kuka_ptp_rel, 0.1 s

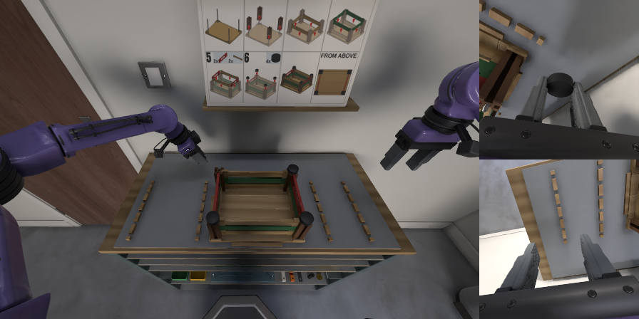R joints 147 78 55 102 -22 -139 77, 431 -429 253, 0 0 -100, 2 100 0, 59. L joints 117 38 56 87 -37 -64 -16, 592 137 117, 15 -37 -92, 93 37 0, 34. Torso joints 755. Base. Camera 130 -1 591, 69 -1 -72, -1 -100 0

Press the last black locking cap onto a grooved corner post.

L: PTP_REL {A1 1.13, A2 0.71, A3 0.67, A4 1.10, A5 1.27, A6 -1.90, A7 -1.12}
L: GRIP(0.2)
